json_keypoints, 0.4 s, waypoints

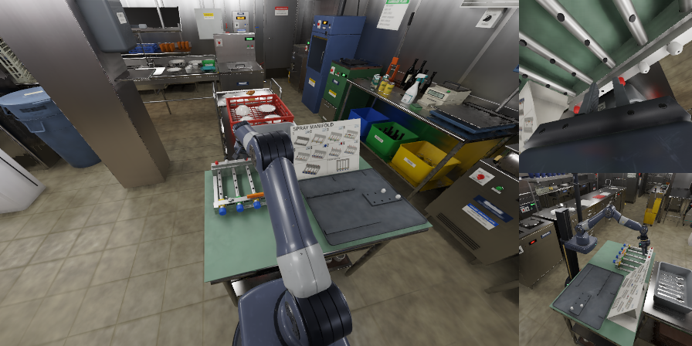R 742 32 136, 30 -14 -94, 43 90 0, 28. Base. Camera 23 136 721, 70 -16 -69, -22 -98 0
{"arm": {"points": [705.1, 49.1, 248.7, 731.4, 10.4, 135.7, 751.7, 53.5, 135.7]}, "base": [0.0, 0.0, 0.000]}

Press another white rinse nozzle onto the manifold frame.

{"arm": {"points": [645.8, -42.6, 242.1, 662.0, -86.8, 129.1, 690.2, -48.4, 128.2]}, "base": [0.0, 0.1, 0.000]}
